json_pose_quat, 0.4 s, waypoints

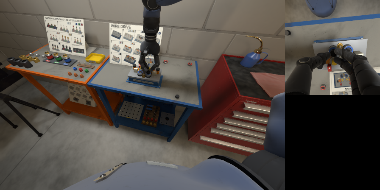R 686 -91 125, 0 0 -100, 47 88 0, 9, tips 0 -17 176, 15 15 178, -15 15 178. Base. Camera 133 -10 535, 63 -4 -77, -7 -100 0
{"arm": {"position": [0.686, -0.091, 0.125], "rotation": [0.001, -0.242, -0.970, 0.001], "gripper": 0.009, "thumb": [0.000, -0.017, 0.176], "index": [0.015, 0.015, 0.178], "middle": [-0.015, 0.015, 0.178]}, "base": [0.000, 0.000, 0.000]}

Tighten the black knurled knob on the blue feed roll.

{"arm": {"position": [0.689, -0.092, 0.125], "rotation": [0.002, 0.149, -0.989, 0.001], "thumb": [0.000, -0.016, 0.176], "middle": [-0.015, 0.014, 0.178]}}
